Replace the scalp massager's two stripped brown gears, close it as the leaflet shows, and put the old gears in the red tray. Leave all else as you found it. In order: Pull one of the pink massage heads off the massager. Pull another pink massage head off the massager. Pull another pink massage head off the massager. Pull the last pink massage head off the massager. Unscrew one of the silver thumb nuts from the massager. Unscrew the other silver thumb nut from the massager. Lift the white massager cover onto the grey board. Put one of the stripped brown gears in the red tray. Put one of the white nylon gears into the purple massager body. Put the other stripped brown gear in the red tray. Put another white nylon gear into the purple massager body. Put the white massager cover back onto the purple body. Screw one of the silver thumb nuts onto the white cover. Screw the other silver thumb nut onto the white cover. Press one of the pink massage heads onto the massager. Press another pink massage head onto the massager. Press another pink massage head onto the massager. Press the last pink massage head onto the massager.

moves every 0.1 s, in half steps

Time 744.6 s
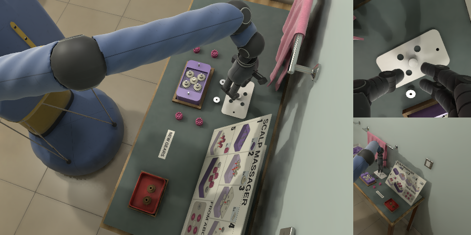C568 R545759383500600501426500433027t500475677i515524678m485524678e442646344

R498520500
R496510501
R498502500
hold
hold
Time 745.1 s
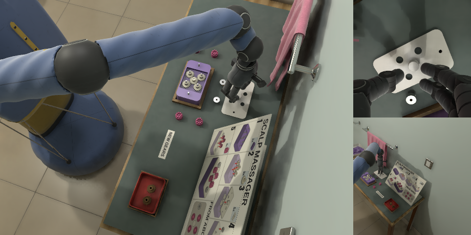C568 R545762383500600501425501434027t500475677i515524678m485524678e442648343

hold
hold
hold
R498496498
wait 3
R496504501
R496508501
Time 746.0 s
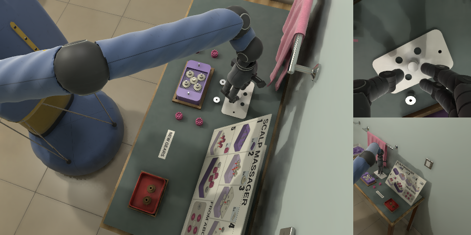C568 R545763383500600501425501434027t500475677i515524678m485524678e442648342

R496512501
R496514501
R496514501
R498512500
R498510500
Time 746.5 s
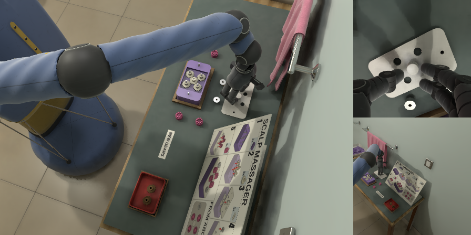C568 R545767383500600501425501434027t500475677i515524678m485524678e443650342

R498508500
R498504500
R498502500
R498500500
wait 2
Rt500505500i500495500m500495500
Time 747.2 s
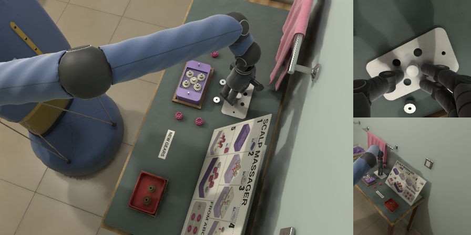C568 R545768383500600501425501434027t500475677i515524678m485524678e443651341

hold
Rt500505500i500495500m500495500
Rt500501500i500499500m500499500
Rt500503499i500497499m500498499
Rt500506497i500495498m500496498
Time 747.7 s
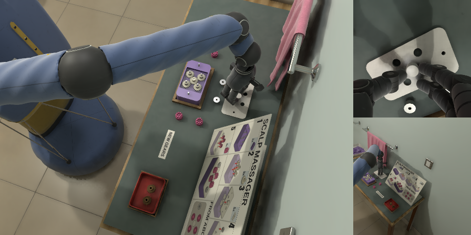C568 R545768383500600501425501434017t500480676i515520678m485518677e443651341

Rt500508497i500494498m500495498
Ri500494498
Ri500493498m500497500
Rm500498500
Ri500492498
hold
Rm500499500
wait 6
R498496500
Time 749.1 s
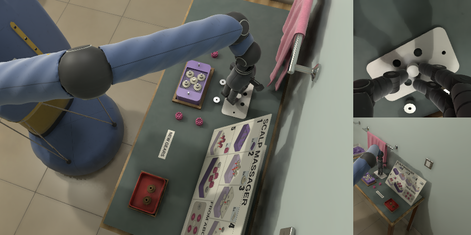C568 R545768383500600501425501434011t500482675i515519678m485512676e443651341

hold
R498494500
R498492500t500506498i500491497
R498490500
R498490500
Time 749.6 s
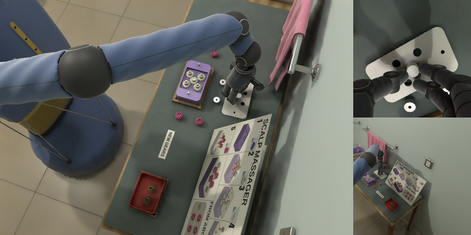C568 R545767383500600501425501434011t500483675i515519678m485512676e443651341

R498488500
R498482500
R498474502
R497464503
R492458502
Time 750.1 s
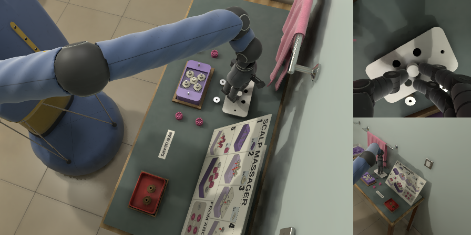C568 R544762383500600501425501434011t500483675i515519678m485512676e442648342

R484454503
R473456508
R462462514
R456468516
R452474517
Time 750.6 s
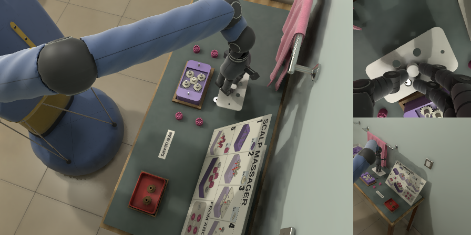C568 R537752385501600501425501434011t500483675i515519678m485512676e438639338

R450476517500502502500
R451480519
R450486517
R449490517
R449492517
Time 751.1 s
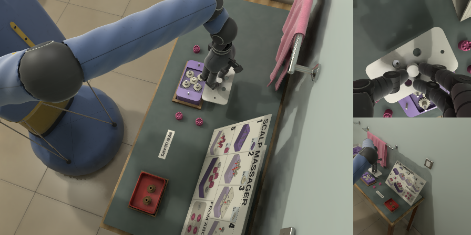C568 R526748389501600501425501434011t500483675i515519678m485512676e433633331

R447494520500502500500
R447498518
R447498518
R449498517500500502500
R453498519
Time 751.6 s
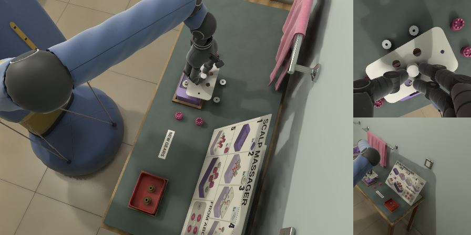C568 R511748394501600501424501435011t500483675i515519678m485512676e429630324

R459500517t500505499i500490497
R468502513
R475504509
R487506505
R496506501i500491497
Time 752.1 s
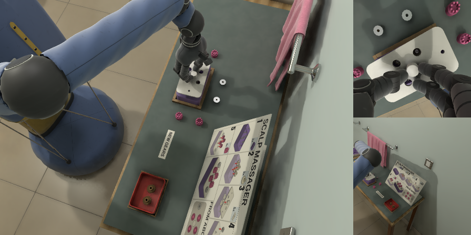C568 R503749397501600501424501435011t500482676i515519678m485512676e429630322

Rt500504499i500492497
Rm500501500
Ri500493498m500501501
Rt500504499m500502501
R498498502t500503499i500494498
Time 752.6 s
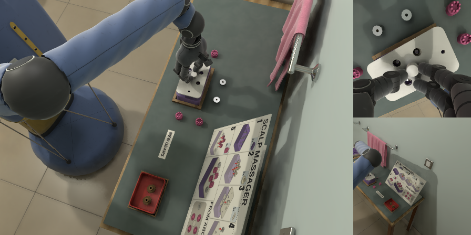C568 R503750397500600501424501435012t500481677i515519678m485513677e429630321

R499500504500502498500
R497500505500504498500i500495498m500501500
R497502505500504498500t500502499
R497504505502504498500m500501500
R497504503
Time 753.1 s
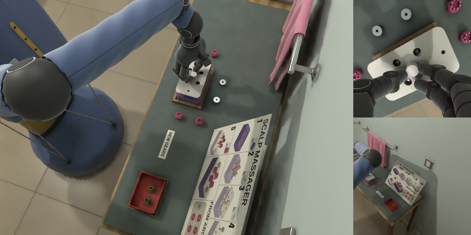C568 R503751397502600501423502437014t500481677i515519678m485515677e429631320

R498504502t500504498
R498502502t500506498i500494498m500499500
R498502502m500498500
Rt500507498i500492498m500497499
Rt500506498m500498499
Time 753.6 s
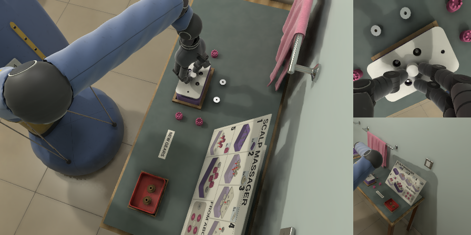C568 R503752397502600501422502437012t500482676i515519678m485513677e429632320

Rt500505499i500493498
Rt500503499m500501500
Ri500494498m500502501
Rt500502499
Rt500501499i500495498m500502501
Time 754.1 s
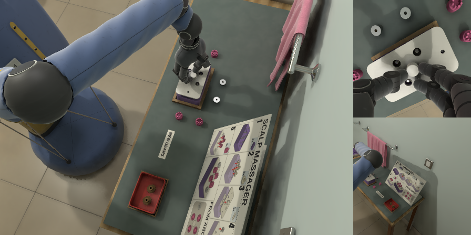C568 R503752397502600501422502437013t500482677i515519679m485514677e429632320

R501498504
hold
Rt500504499i500495498
Rt500506498i500494498m500499499
Rt500507498i500493498m500498499
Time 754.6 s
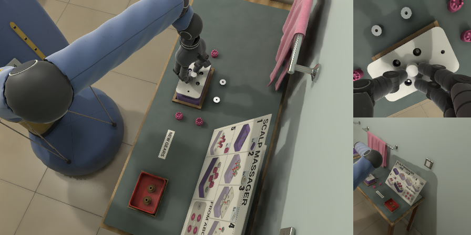C568 R503752398502600501422502437013t500481677i515519678m485515677e429632320

R498498500t500506498
R498498498
Rt500504499i500493498
R498500500i500494498m500501501
Rt500503499
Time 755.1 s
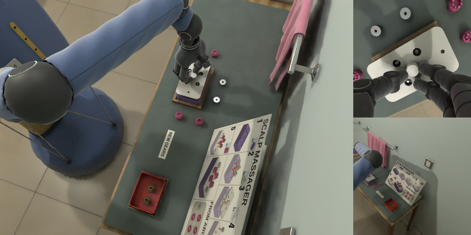C568 R503752397502600501422503437012t500482677i515519678m485513677e429632320

R498502502
Rt500502499i500495498m500501500
R498502500m500501500
R500502500i500496498
R498502500i500495498
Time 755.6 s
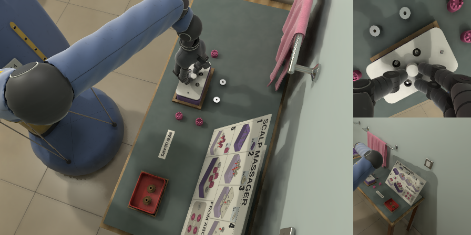C568 R503753397502600501422503437014t500481677i515519678m485515677e430633319

R498502502t500503499i500494498
R498500502t500504499i500493498m500499500
Rt500505499
hold
Rt500504499
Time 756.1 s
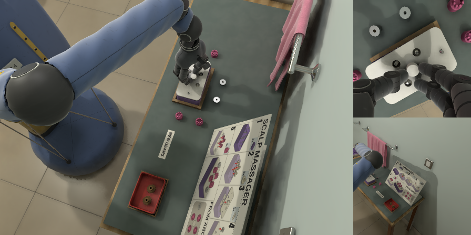C568 R503754397502600502422503437012t500482676i515520679m485514677e430633319

Rt500502499i500494498
Rt500501499m500501500
R498498502498502500500i500495498m500502500
R500498502t500501500
Rt500503499i500494498m500499500
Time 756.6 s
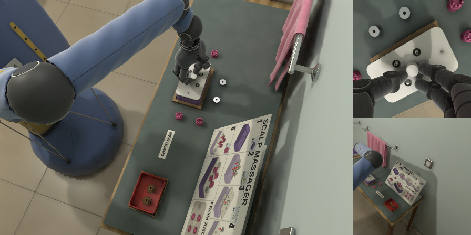C568 R503754397502600501421502438014t500481677i515519678m485516677e430633320

R500498502500502500500t500506498i500493498m500498499
Rm500497499
R498500502
Rt500505499m500499500
Rt500504499
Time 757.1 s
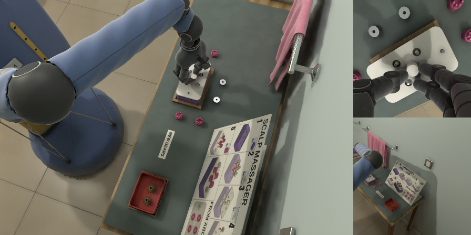C568 R503754397502600501421502439012t500482677i515519678m485513676e430634320

Rt500503499i500494498m500501501
Rm500502501
Rt500502499i500495498
Rt500501500i500496499m500502501
R498500502
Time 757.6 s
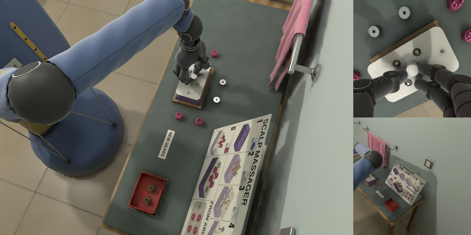C568 R503754397502600501421502439014t500481677i515519678m485515678e430634320

R498502502
Rt500502499i500497499m500501500
R500500500
R500502502m500501500
R498502502i500498499
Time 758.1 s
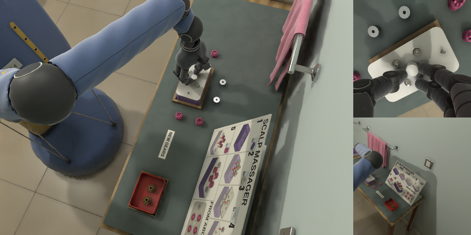C568 R503755397502600501421502439015t500480677i515519678m485516678e431634320

R498502502i500497499
R498500500t500503499
R498502500i500496499m500499500
hold
R498502502t500503499
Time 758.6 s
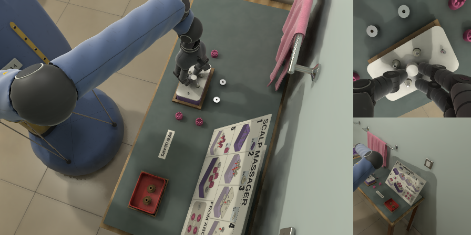C568 R503756397502600501421502439014t500481677i515519678m485516678e431635320

hold
hold
R498498502
Rt500502499
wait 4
R500498500i500498500
Rt500501500i500499500
Rt500499500i500501500m500501500
Rt500497500i500502500m500503500
Rt500496500i500504500m500504500
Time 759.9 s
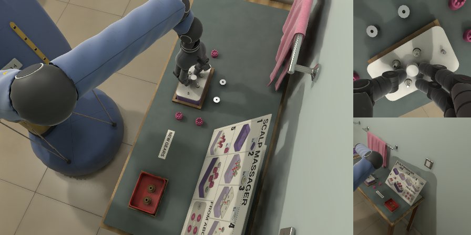C568 R503756397502600501421502439018t500479677i515521679m485517678e431635320

Rm500504500
Ri500501500m500504500
R498498502
hold
R498496502
R498492502
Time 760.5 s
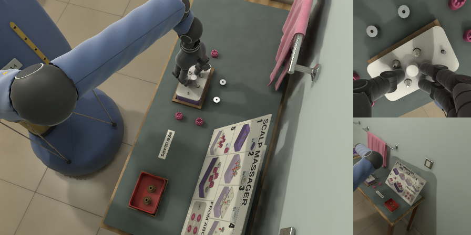C568 R503756397502600501421502439023t500476677i515522679m485522678e431635320

R498486502i500500499
R498482502
R498478502
R498480502
R498486502
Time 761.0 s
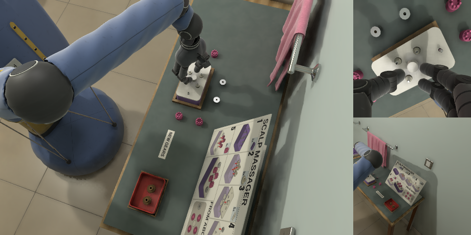C568 R503752397502600501421502439023t500476677i515522678m485522678e430633320

hold
hold
R500498500t500499500m500501500
R502496500t500496500i500504500m500504500
R507492496500498500500m500504500
R514488489500492500500
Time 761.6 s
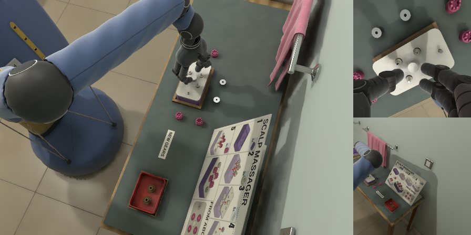C568 R504751397502600501421502438029t500474677i515525678m485525678e429632320

R522488481500484500500
R531494475500474500500
R538498469498468500500
R542500466498464500500
R540502467500464500500
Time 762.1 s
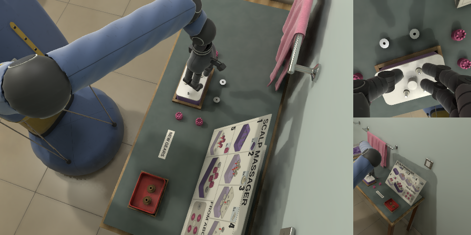C568 R513750389501600501438501421031t500473677i515526678m485526678e429630323

R540504467500464500500
R540506467500464500500
R540514467500466498500
R537520471500470498500
R530530477498482500500
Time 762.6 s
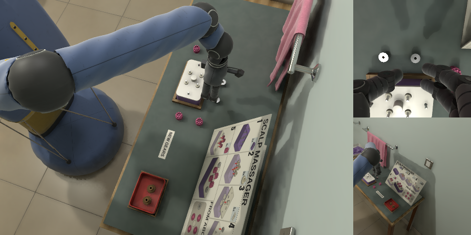C568 R523754380500600501466501406031t500473677i515526678m485526678e431632326

R521538485
R510542492500500498500
R503534495
R498524498
R498514502
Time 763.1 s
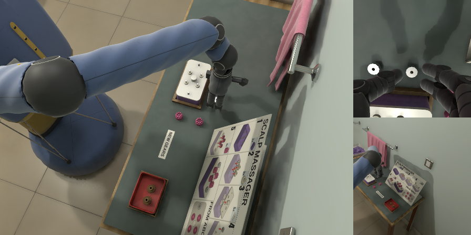C568 R527763377500600501468501405031t500473677i515526678m485526678e434638326

R498506502
hold
hold
hold
R498502502
R498506502
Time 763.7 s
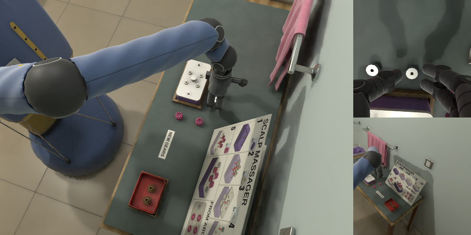C568 R527764377500600501468501405031t500473677i515526678m485526678e434638325

R498510500
R496510501
R496512501
R498510502
R498508502
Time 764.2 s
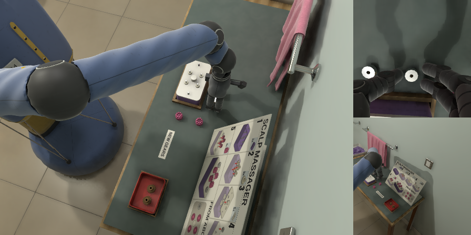C568 R526768377500600501468501405031t500473677i515526678m485526678e435640325

R498506500
R498504500
R498502500
R498500502
hold
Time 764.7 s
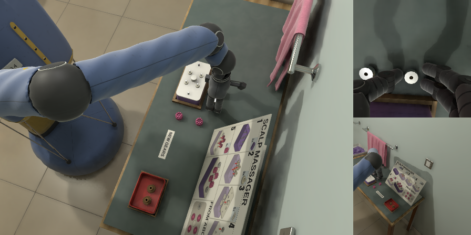C568 R526769377500600501468501405031t500473677i515526678m485526678e436641325

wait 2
Rt500506500i500496500m500495500
hold
Rt500506500i500496500m500495500
Rt500506500i500496500m500495500
Rt500506500i500496500m500495500
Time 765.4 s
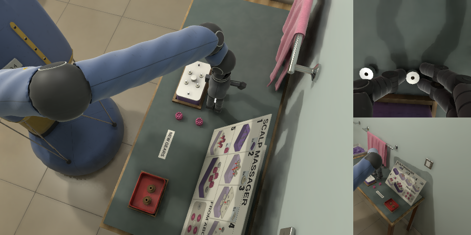C568 R526769377500600501468501405019t500480677i515522678m485520678e436641325

Rt500503500i500496500m500495500
Rt500500499i500496500m500500499
Ri500496500m500500499
Ri500496500
Ri500496500
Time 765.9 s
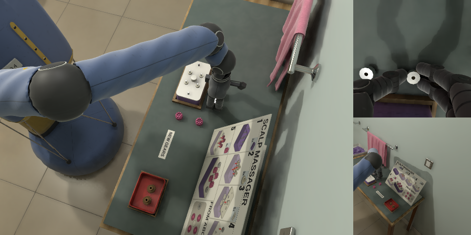C568 R526769377500600501468501405015t500480677i515516678m485520678e436641325

Ri500496500
Ri500495500
Ri500499500
Rt500504499i500498499m500497499
Rt500507498i500497498m500495499
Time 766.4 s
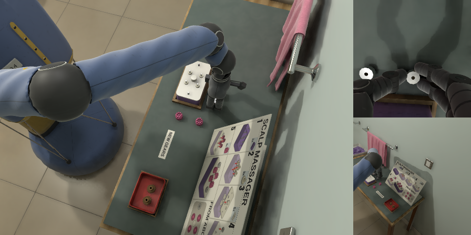C568 R526769377500600501468501405014t500480677i515513678m485520678e436641325

Rt500508497i500495497m500494498
Rt500506498i500496498m500495499
hold
hold
hold
